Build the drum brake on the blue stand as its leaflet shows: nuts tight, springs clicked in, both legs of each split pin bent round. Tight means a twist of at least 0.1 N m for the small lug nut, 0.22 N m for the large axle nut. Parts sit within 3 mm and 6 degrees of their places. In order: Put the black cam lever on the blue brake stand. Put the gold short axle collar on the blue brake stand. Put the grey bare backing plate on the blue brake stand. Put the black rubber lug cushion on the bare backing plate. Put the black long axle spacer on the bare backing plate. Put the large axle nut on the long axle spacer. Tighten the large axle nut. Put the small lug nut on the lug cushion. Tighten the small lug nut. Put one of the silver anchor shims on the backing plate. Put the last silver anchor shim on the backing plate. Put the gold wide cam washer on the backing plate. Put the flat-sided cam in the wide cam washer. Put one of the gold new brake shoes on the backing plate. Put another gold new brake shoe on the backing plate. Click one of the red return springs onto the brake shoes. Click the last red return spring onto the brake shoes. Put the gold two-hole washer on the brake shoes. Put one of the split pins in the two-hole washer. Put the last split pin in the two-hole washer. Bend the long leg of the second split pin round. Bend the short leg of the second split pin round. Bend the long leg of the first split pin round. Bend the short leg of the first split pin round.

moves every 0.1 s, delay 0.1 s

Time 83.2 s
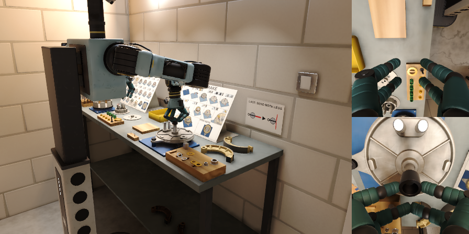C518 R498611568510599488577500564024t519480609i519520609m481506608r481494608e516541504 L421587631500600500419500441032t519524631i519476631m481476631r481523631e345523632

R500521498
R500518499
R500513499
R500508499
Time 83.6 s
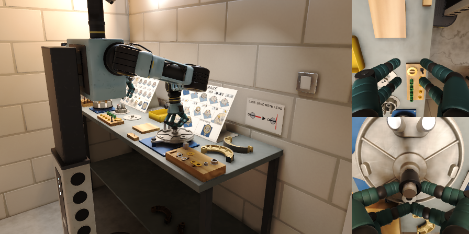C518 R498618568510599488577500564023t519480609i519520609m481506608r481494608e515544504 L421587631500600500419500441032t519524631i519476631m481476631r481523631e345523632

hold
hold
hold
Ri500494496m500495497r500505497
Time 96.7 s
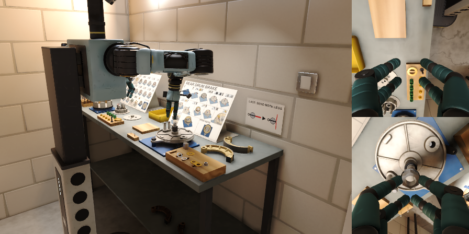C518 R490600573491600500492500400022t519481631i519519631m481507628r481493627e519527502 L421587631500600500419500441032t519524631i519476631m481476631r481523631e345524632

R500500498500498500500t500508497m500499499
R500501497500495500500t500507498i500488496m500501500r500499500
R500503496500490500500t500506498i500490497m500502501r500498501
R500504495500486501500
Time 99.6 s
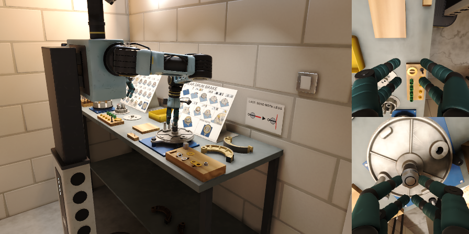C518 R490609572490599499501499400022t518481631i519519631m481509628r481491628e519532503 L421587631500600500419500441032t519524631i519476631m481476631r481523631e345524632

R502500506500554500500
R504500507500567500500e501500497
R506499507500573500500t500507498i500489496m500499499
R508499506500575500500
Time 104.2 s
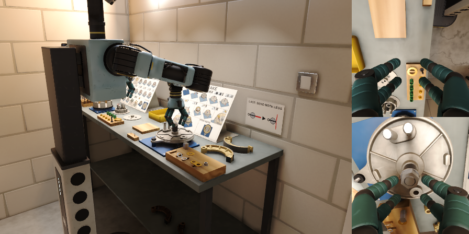C518 R497609569505600493580501560037t518473632i519526631m481526631r481474631e518542500 L421587631500600500419500441032t519524631i519476631m481476631r481523631e345524632

R505499508501427500500e502488503
R503499508500428500500e502490501
R501499509500428500500e501492503
R499500509500428500500e501492502
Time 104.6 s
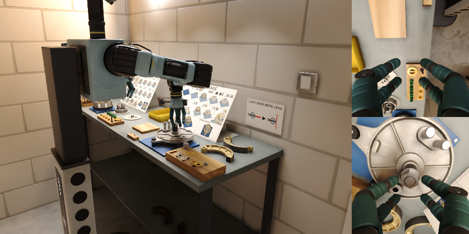C518 R499610572508600499513500599037t518473632i519526631m481526631r481474631e518538501 L421587631500600500419500441032t519524631i519476631m481476631r481523631e345524632

R497500509501428500500e501492502
R495500508501427500500e501493501
R493499507500427500500e501493501
R492499505500427500500e500495503
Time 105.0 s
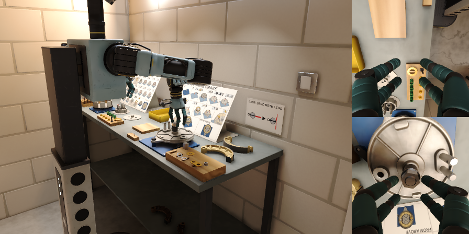C518 R498610575506600506431500572037t518473632i519526631m481526631r481474631e519536501 L421587631500600500419500441032t519524631i519476631m481476631r481523631e345524632

R491499504500428500500e500496502
R490500502500428500500e500496502
R489500500500428500500e500496502
R489500498501427500500e500496502
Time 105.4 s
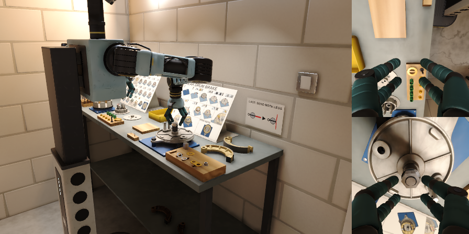C518 R495610577500600508400500501037t518473632i519526631m481526631r481474631e519535502 L421587631500600500419500441032t519524631i519476631m481476631r481523631e345524632

R489499496501427501500e500496502
R490499494500428501500
R492499492500429500500
R494500491500436500500
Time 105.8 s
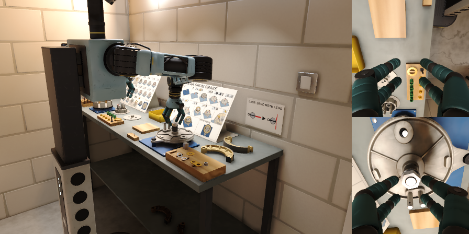C518 R492610575494600506429499430037t518473632i519526631m481526631r481474631e519533502 L421587631500600500419500441032t519524631i519476631m481476631r481523631e345524632

R495500492501446500500
R497500494500465500500
R498499496500481500500
hold
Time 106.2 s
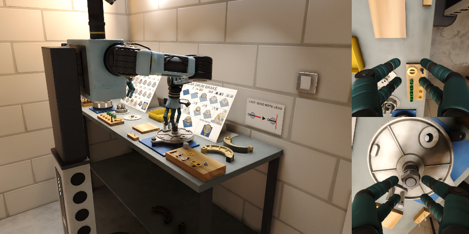C518 R490610574492600502469500405037t518473632i519526631m481526631r481474631e519533502 L421587631500600500419500441032t519524631i519476631m481476631r481523631e345524632

hold
hold
hold
Rt501506500i500495500m500495500r500505500
hold
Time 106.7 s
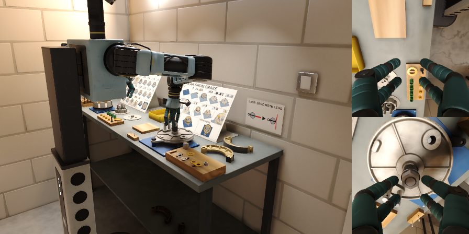C518 R490610574492600502471500404032t519476632i519524631m481524631r481476631e519533502 L421587631500600500419500441032t519524631i519476631m481476631r481523631e345524632

R500500499500501500500t500506500i500495500m500495500r500505500
Rt500505499i500495500m500495500r500505500
R500500499500503500500t500505499i500495499m500494499r500506499
R500500499501507500500t500507498i500490497m500490497r500510497
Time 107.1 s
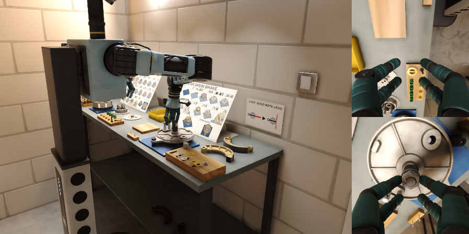C518 R490610574492600502470499405024t519480631i519521631m481519631r481481631e519533503 L421587631500600500419500441032t519524631i519476631m481476631r481523631e345524632

R501500501501518500500t500507498i500490497e500498501
R502500503500531500500t500508498i500489497m500493498r500507498
R504499504500549500500t500507498i500491497m500498499r500502499
R506499505500563500500t500505498i500492498m500501500r500499500
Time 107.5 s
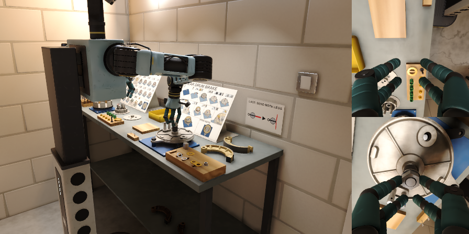C518 R491610575493600505437500422022t518482631i519520631m481511628r481489628e519533503 L421587631500600500419500441032t519524631i519476631m481476631r481523631e345524632

R508500505500573500500t500504499i500494499m500503501r500497501
R509500504500577500500t500503499i500495499m500504502r500496502e500502499
R510500502500579500500e500502499
R511500499500579500500e500502499
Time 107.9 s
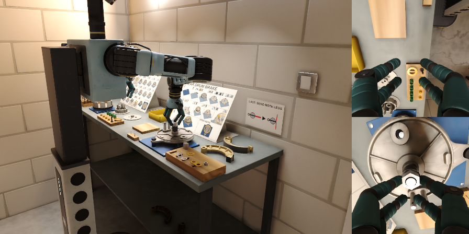C518 R494610577499600508400499494023t518481631i519521631m481514630r481486630e519534502 L421587631500600500419500441032t519524631i519476631m481476631r481523631e345524632

R511500497500579500500i500495499m500502500e500504498
R510500495500579499500r500499500e499505500
R509500493500579499500i500496499e499506500
R508500491500579499500i500495499e499507499
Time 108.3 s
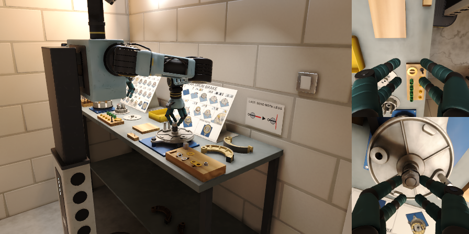C518 R498610575506600506431500572024t518481631i519521631m481516630r481485630e518536502 L421587631500600500419500441032t519524631i519476631m481476631r481523631e345524632

R506500489500579499500t500504499i500494498m500499500r500501499e499507499
R503500488500579500500t500505499i500492498m500497499r500502499e499508498
R501500487500579500500r500503499e498509500
R499500487500579500500
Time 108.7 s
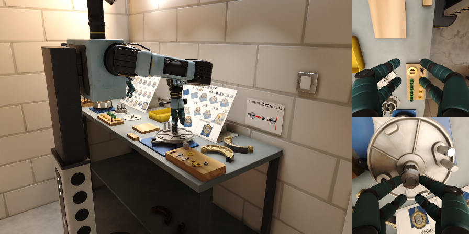C518 R499610572508600500499500600023t518481631i519520631m481514629r481486630e518538501 L421587631500600500419500441032t519524631i519476631m481476631r481523631e345524632

R496500488500579499500r500501500
R494500489500579499500i500494498r500499500
R492500491500579499500t500504499m500501501e497512499
R491500493500579500500i500495499m500502501r500498501e498510498
